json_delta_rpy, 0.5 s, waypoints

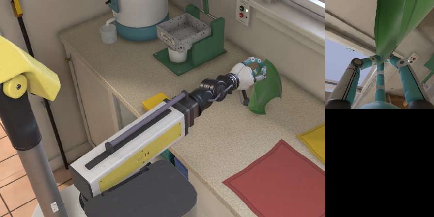R 143 -702 1120, 9 -98 -16, 100 10 -2, 5, tips 0 -8 146, 9 8 148, -9 8 147. Camera -737 270 2114, 63 -39 -67, -57 -82 -6

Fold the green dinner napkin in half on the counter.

{"arm": {"position": {"x": 49.9, "y": 5.2, "z": -31.0}, "rotation": {"roll": 6.5, "pitch": 10.8, "yaw": 8.7}, "grip": 0.00, "thumb": {"thumb_x": 0.0, "thumb_y": 5.2, "thumb_z": -2.6}, "index": {"index_x": 0.3, "index_y": -2.8, "index_z": -0.7}, "middle": {"middle_x": 0.0, "middle_y": -2.3, "middle_z": -0.3}}}
